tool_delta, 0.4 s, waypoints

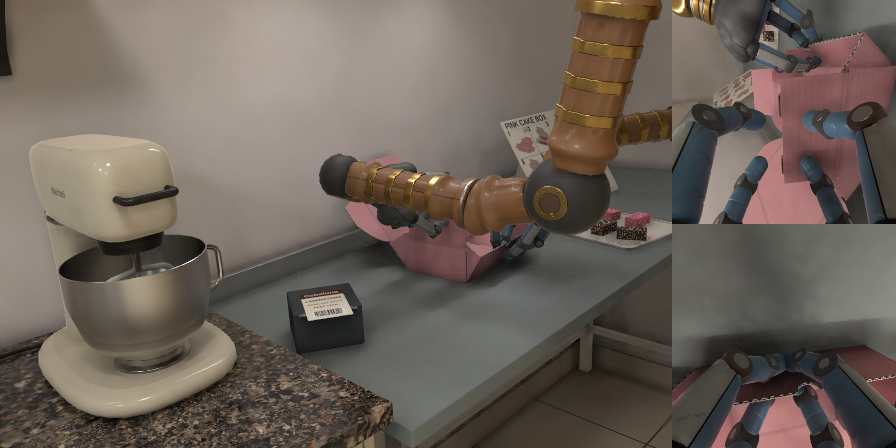R 341 455 1266, -44 88 16, -90 -44 -7, 2, tips 0 -9 177, 10 0 179, 0 12 176, -12 1 177. L 182 332 1246, 68 41 61, 25 65 -72, 64, tips 0 42 178, 42 0 179, 0 -42 179, -42 0 179. Base. Camera 1351, -2 27 96, 100 8 0

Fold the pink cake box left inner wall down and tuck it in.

R494504502501500500498t503525481i471499479m511481488r521488486 L492494498500501500501t500501500i500500500m500500500r500500500
